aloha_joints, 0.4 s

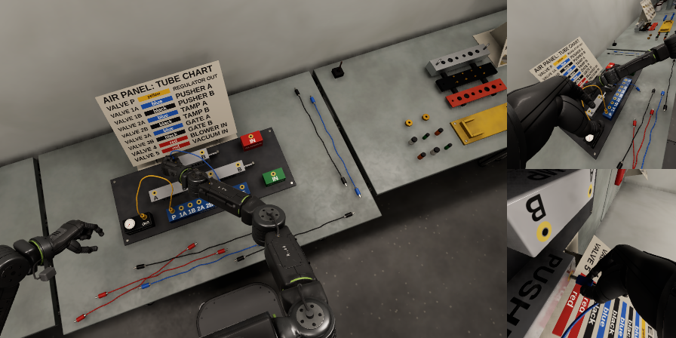R joints 56 6 -77 46 4 -11 -12, 719 14 95, 86 -16 -49, 18 98 0, 4, tips 13 27 104, 13 49 105, 5 38 54, -8 36 48, -18 34 44. L joints 75 76 -58 117 112 -67 13, 433 219 379, -24 -35 -91, -82 57 0, 14, tips 12 -21 105, 13 -58 105, 5 -37 62, -8 -34 55, -18 -33 50. Torso joints 849. Base. Camera 186 -123 1220, 33 -11 -94, -34 -94 -1
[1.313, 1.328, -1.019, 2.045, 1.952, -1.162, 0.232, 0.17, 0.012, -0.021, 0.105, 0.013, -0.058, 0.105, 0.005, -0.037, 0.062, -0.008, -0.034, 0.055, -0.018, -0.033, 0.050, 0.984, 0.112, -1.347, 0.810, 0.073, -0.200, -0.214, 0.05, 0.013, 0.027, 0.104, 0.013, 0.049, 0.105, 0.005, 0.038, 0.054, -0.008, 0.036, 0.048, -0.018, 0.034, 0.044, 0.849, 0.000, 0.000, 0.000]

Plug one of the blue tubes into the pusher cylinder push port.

[1.313, 1.326, -1.020, 2.043, 1.951, -1.162, 0.232, 0.17, 0.012, -0.020, 0.105, 0.012, -0.058, 0.105, 0.005, -0.036, 0.062, -0.008, -0.034, 0.056, -0.018, -0.033, 0.050, 0.975, 0.098, -1.333, 0.778, 0.059, -0.178, -0.216, 0.00, 0.013, 0.034, 0.102, 0.014, 0.042, 0.103, 0.005, 0.038, 0.055, -0.009, 0.036, 0.047, -0.018, 0.034, 0.044, 0.849, 0.000, 0.000, 0.000]
